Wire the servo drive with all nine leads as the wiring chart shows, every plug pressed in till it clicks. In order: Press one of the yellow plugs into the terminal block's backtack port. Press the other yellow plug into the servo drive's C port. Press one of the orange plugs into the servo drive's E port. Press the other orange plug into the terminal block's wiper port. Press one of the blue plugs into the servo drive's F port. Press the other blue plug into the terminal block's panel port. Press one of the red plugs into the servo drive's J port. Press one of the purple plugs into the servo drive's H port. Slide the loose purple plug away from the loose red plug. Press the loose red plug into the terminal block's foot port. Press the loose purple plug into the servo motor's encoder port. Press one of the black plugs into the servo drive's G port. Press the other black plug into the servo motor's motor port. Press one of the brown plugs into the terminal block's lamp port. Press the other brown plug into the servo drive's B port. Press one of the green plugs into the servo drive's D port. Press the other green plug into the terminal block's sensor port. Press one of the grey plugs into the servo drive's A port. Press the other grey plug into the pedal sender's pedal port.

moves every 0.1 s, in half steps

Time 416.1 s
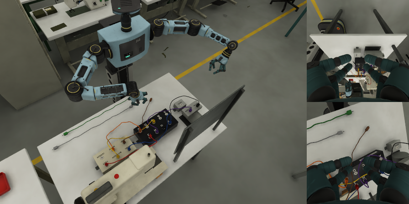C556 R498772434518594529593475526020t519481609i519518608m481521631r481479631e411714406 L634764502462587469560498420024t519520609i519480609m481479631r481521631e588710557

R538518566534520507500
R535520563534518507500
R534520560535518505500
R530522558535520505500
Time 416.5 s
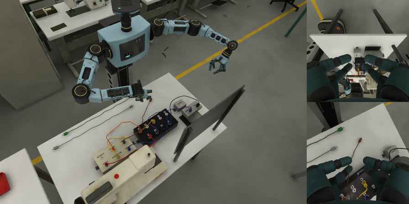C556 R504775444517589543596475512020t519481609i519518608m481521631r481479631e418718405 L634764502462587469560498420024t519520609i519480609m481479631r481521631e588710557

R529524556535520505500
R526528554535520505500
R525532551535520505500
R523540550532520506500
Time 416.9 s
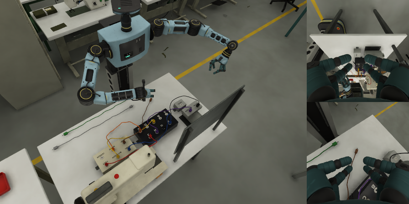C556 R510780454520578560598479495020t519481609i519518608m481521631r481479631e423724406 L634764502462587469560498420024t519520609i519480609m481479631r481521631e588710557

R523546550532520506500
R520554547532520506500
R518560546534520507500e516552518
R517566543535520505500
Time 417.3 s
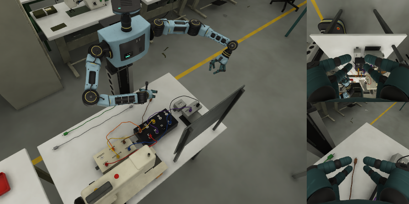C556 R514788463524566571597486481020t519481609i519518608m481521631r481479631e426732408 L634764502462587469560498420024t519520609i519480609m481479631r481521631e588710557

R515572538533522504500
R513578533532520506500
R511582527529520505500
R510584522520514505500
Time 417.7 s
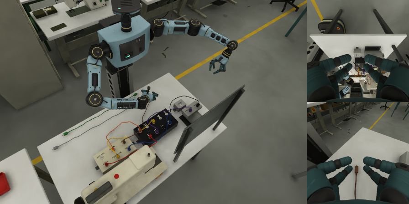C556 R517798469529554579595493469020t519481609i519518608m481521631r481479631e428743413 L634764502462587469560498420024t519520609i519480609m481479631r481521631e588711557

R509584519
R504576515e524534529
R501562512
R499538506
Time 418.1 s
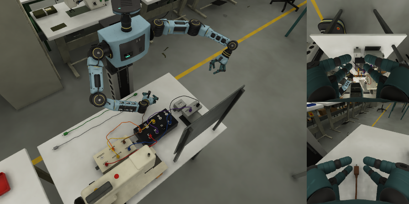C556 R519813472532549581594497465020t519481609i519518608m481521631r481479631e431749419 L634764502462587469560498420024t519520609i519480609m481479631r481521631e588710557

R498520504
R497506501
hold
hold
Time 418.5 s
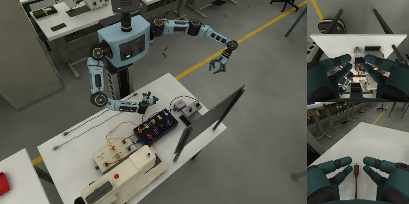C556 R519815472532549581593497465020t519481609i519518608m481521631r481479631e432750420 L634764502462587469560498420024t519520609i519480609m481479631r481521631e588710557

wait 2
R495500502
R492504503
R489508506
R489510504
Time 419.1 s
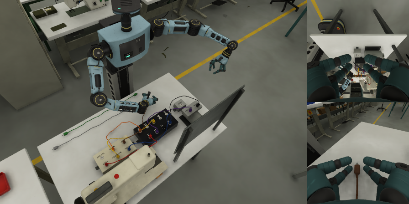C556 R518816473532549581593497465020t519481609i519518608m481521631r481479631e432751420 L634764502462587469560498420024t519520609i519480609m481479631r481521631e588710557

R492512503
R495514502
R497514501
R497514501
